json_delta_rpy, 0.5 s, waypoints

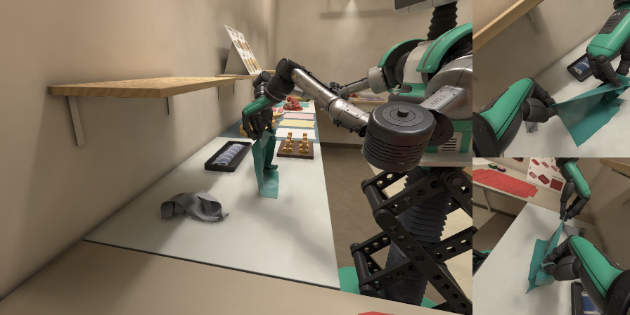R 501 -43 174, -31 5 -95, 17 99 0, 0, tips 14 41 124, 23 51 126, 3 50 125, -13 47 122, -27 49 110. L 521 116 206, -2 -17 -99, -99 14 0, 0, tips 15 -39 125, 20 -50 125, 4 -48 126, -13 -47 122, -28 -48 109. Base. Camera 377 911 406, 25 -91 -33, -97 -26 0

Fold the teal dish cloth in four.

{"right": {"position": {"x": 28.8, "y": 1.0, "z": -30.1}, "rotation": {"roll": -0.4, "pitch": -2.2, "yaw": 0.0}, "thumb": {"thumb_x": 2.7, "thumb_y": 20.1, "thumb_z": -8.3}, "index": {"index_x": -3.4, "index_y": -12.9, "index_z": -5.3}, "middle": {"middle_x": 1.5, "middle_y": -4.9, "middle_z": -3.1}, "ring": {"ring_x": 0.1, "ring_y": -0.4, "ring_z": -0.4}, "little": {"little_x": 0.1, "little_y": 0.0, "little_z": 0.0}}, "left": {"position": {"x": 29.2, "y": 2.1, "z": -30.5}, "rotation": {"roll": 0.0, "pitch": -0.2, "yaw": 0.0}, "thumb": {"thumb_x": 3.0, "thumb_y": -26.7, "thumb_z": -10.8}, "index": {"index_x": -0.3, "index_y": 14.6, "index_z": -5.7}, "middle": {"middle_x": 0.4, "middle_y": 7.2, "middle_z": -3.6}, "ring": {"ring_x": 0.0, "ring_y": -0.4, "ring_z": 0.0}, "little": {"little_x": 0.1, "little_y": 0.0, "little_z": 0.0}}, "base": {"forward": 0.1, "left": 0.0, "turn_left": 0.0}}
